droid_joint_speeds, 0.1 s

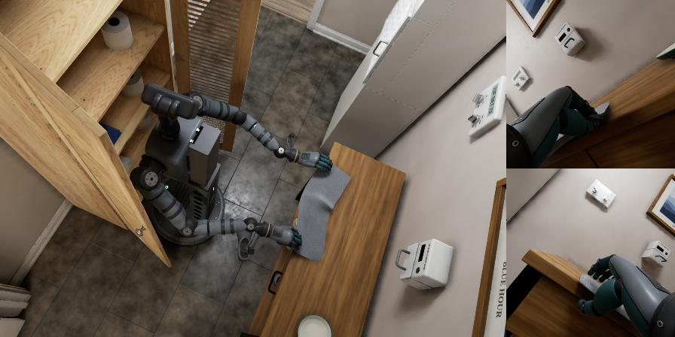R joints -45 31 -133 61 53 -26 -105, -581 -301 814, -80 -12 -59, -59 -9 81, 53, tips 15 14 125, 21 83 126, 4 82 125, -13 82 122, -28 82 110. L joints -47 15 -139 65 23 -24 -61, -591 121 833, -74 -9 -67, 67 9 -74, 3, tips 15 -35 126, 22 -53 126, 3 -54 126, -12 -53 121, -28 -50 109. Torso joints 603. Camera -346 549 2402, 4 -39 -92, -91 -39 13

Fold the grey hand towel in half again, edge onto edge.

[-0.01, 0.02, 0.13, -0.06, 0.24, -0.04, -0.33, 0.50, 0.000, 0.032, 0.000, 0.000, -0.030, 0.000, 0.000, -0.015, 0.000, 0.000, -0.015, 0.000, 0.000, -0.015, 0.000, 0.02, -0.02, -0.02, -0.03, 0.04, 0.03, -0.02, 1.00, 0.000, 0.000, 0.000, 0.000, 0.000, 0.000, 0.000, 0.000, 0.000, 0.000, 0.000, 0.000, 0.000, 0.000, 0.000, 0.009]
